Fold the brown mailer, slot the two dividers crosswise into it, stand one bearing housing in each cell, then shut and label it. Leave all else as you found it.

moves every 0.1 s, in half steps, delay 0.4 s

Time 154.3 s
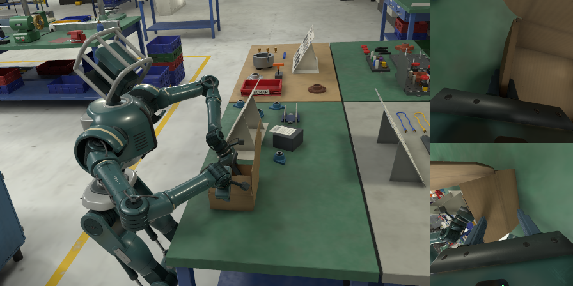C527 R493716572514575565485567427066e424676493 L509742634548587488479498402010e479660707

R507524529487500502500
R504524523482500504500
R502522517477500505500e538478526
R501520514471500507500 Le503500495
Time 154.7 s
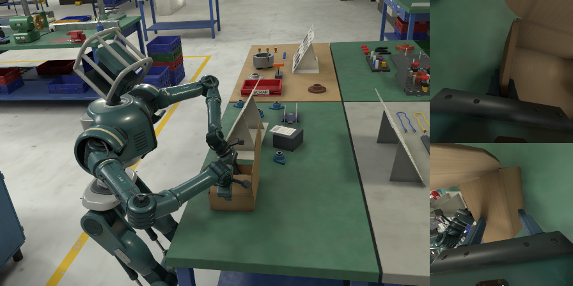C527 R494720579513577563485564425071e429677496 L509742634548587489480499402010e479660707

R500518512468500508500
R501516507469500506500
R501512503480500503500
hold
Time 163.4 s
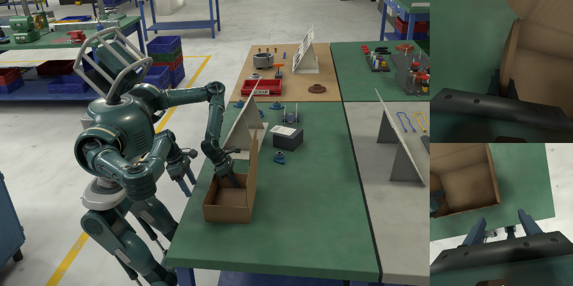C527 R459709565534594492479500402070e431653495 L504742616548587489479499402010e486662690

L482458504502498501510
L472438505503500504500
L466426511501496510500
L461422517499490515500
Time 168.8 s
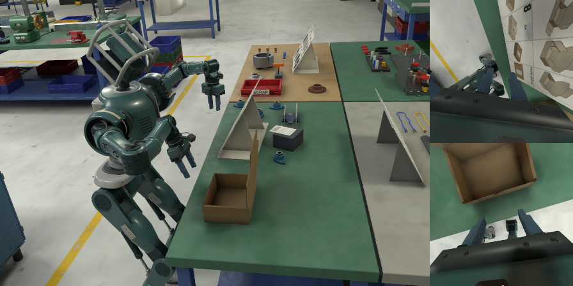C527 R457709599533594490471500404070e422653531 L484695721499600500574500433035e443660780

B492539487
B493539487
B492539487
B492540487
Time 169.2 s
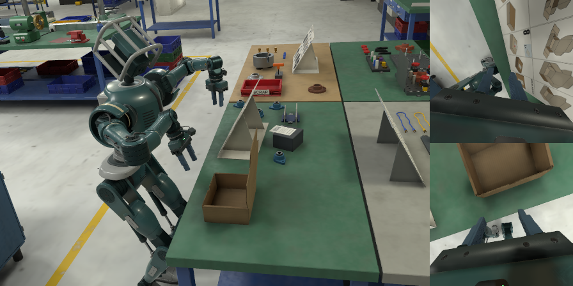C527 R457709613533594488467500405070e420653547 L489695734499600500572500430035e450660795

B492540487
B492540487
B492539487
B492539487
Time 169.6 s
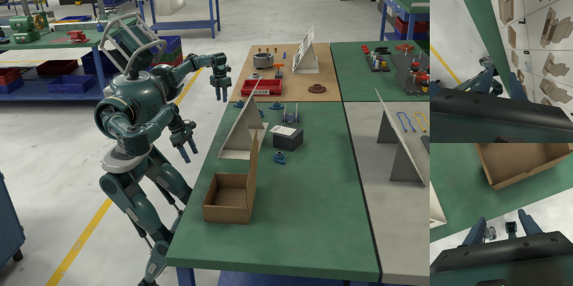C527 R458709628532594487464500407070e418653563 L494695747499600500569500428035e458660810

B493539487
B493538488
B493537488
B492537488
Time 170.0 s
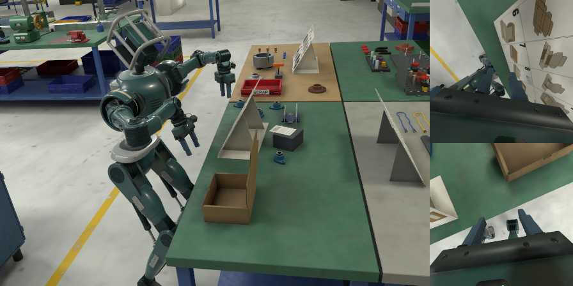C527 R459709643532594486460499408070e416653580 L500695761499600500566500425035e466660825

B492536488
B493534489
B494533489
B494531490
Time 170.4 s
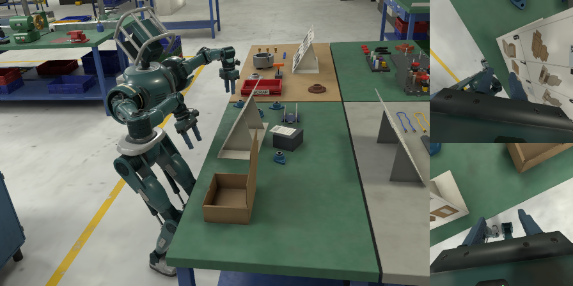C527 R460709657531594484456500410070e416653596 L506695773499600500563500422035e475660839

B494531490
B494529491
B494527491
B495525491
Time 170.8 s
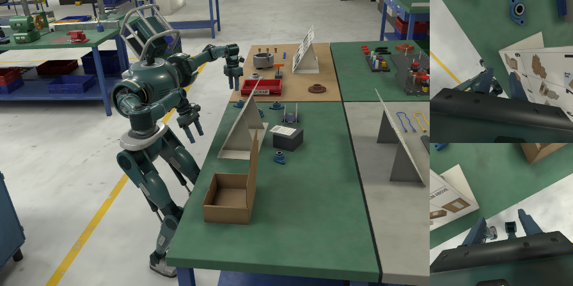C527 R462709670531594483453499412070e415653611 L512695785499600500560500420035e483660851

B495523492
B496522493
B496520494
B496518494
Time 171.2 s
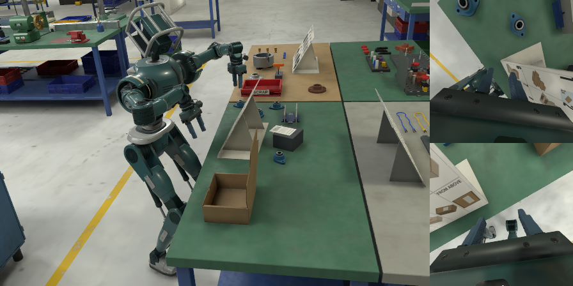C527 R464709681530594482451499413070e416653623 L518695794499600500558500418035e490660862

B497515495
B497513496
B498511496
B498509497
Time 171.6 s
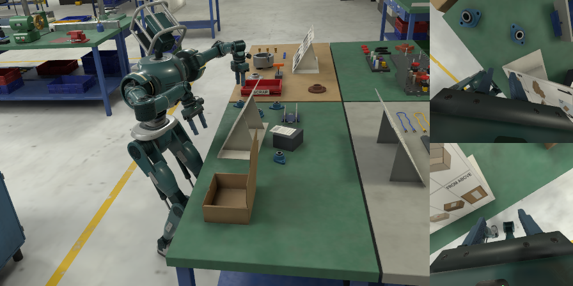C527 R466709689530594482449499414070e416653632 L522695801499600500556500417035e496660869

B499507498
B499505499
hold
hold
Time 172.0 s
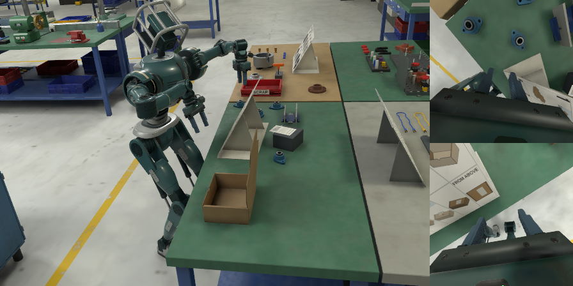C527 R467709694529594481447499415070e416653638 L525695805499600500555500416035e500660874

hold
hold
hold
L532502504500488500500
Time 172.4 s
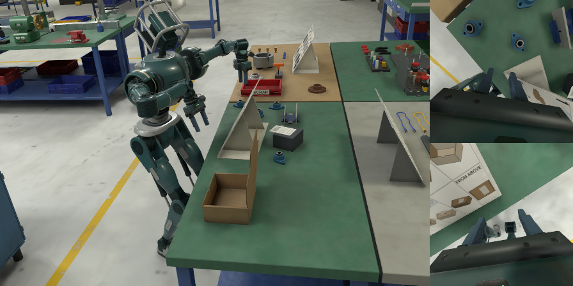C527 R468709696529594481447499415070e417653640 L526695807499600500554500416035e501660875

L563504510500478500500
L572506514500474500500
L571508516501474498500
L578514508501472498500
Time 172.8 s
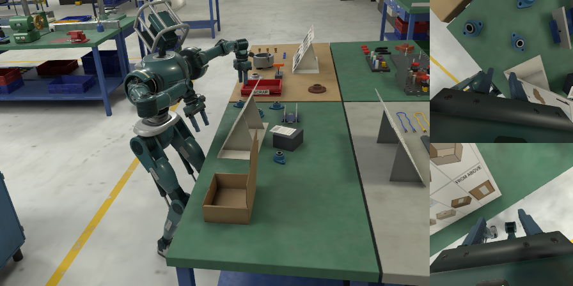C527 R468709696529594481447499415070e417653640 L526695807499600500555500416035e501660875

L588520498500470500500
L591522493500468500500
L590522490501468498500
L585528483501474498500
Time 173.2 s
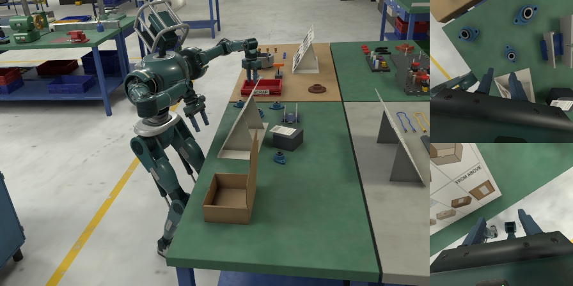C527 R468709696529594481447500415070e417653640 L540696810499600500569501428035e504659873

L579534473501478498500
L573536467499478497500e542488448
L568536467499478497500e538488448
L567534469499480497500
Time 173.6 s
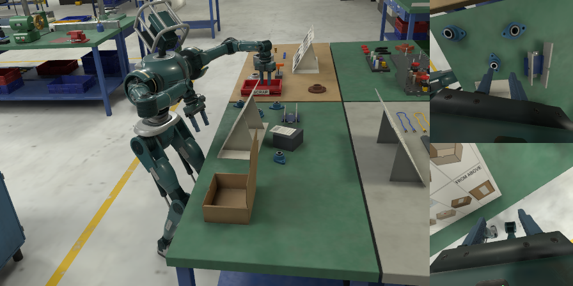C527 R468709696529594481447500415070e417653640 L560701809499600500584501446035e513656866

L566536468501480498500
L565542460500482500500
L563550452498486499500
L558556448499488497500
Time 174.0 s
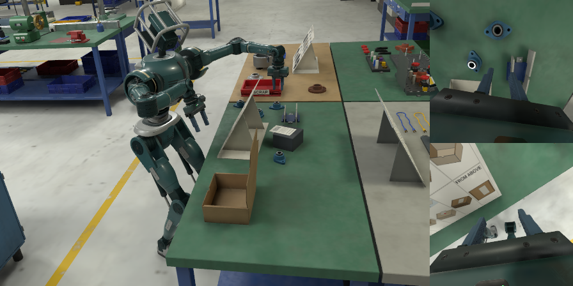C527 R468709696529594481447499415070e417653640 L576709803499600500592501461035e522654855

L550554450499488497500
L529534468
L509512487
L501500498
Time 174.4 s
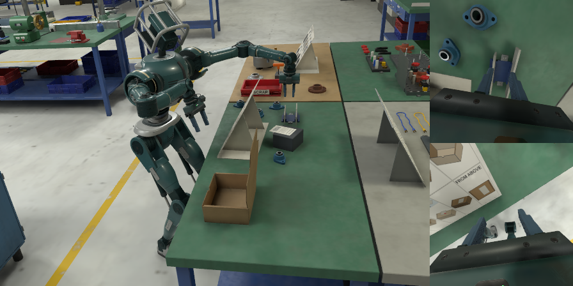C527 R468709696529594481447499415070e417653640 L591718795499600500597501474035e531656839

L500498500500500500500
hold
hold
L501522498500498500500
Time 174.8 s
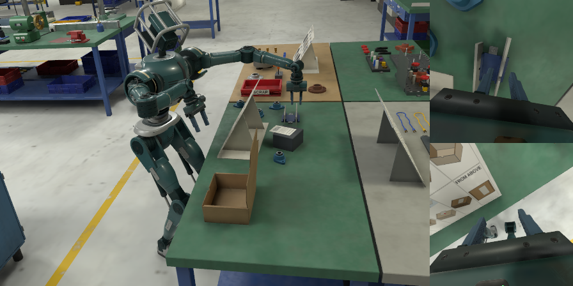C527 R468709696529594481447499415070e417653640 L597726788499600500598501479035e534660827

L502548496500498500492
L503560499
L502556501500500500486
L500534500
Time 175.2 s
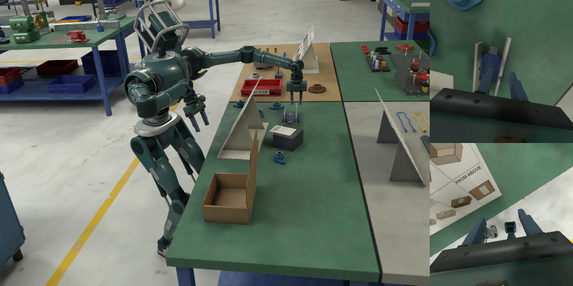C527 R468709696529594481447500415070e417653640 L597726788499600500598501479035e534660827

hold
L501500498
hold
hold
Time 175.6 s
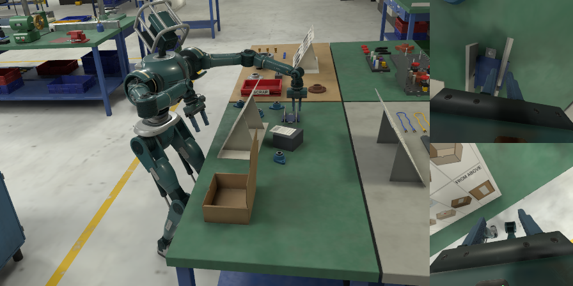C527 R468709696529594481447500415070e417653640 L598737788499600500598501480018e535665824

hold
L500500500500500500495
hold
L500500500500500500497
hold
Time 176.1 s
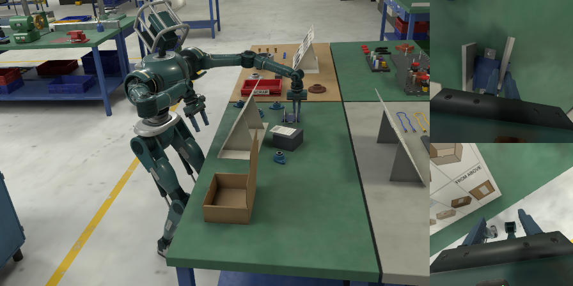C527 R468709696529594481447500415070e417653640 L598738787499600500598501480015e535666824

hold
hold
L500500500500500500497
hold
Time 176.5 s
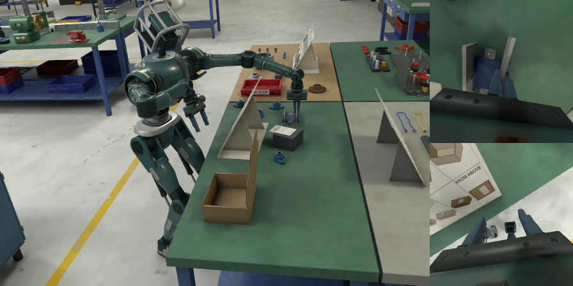C527 R468709696529594481447500415070e417653640 L598738787499600500598501480006e535666824

hold
L500490500500500500504
L500476500
L500452500
L496436503
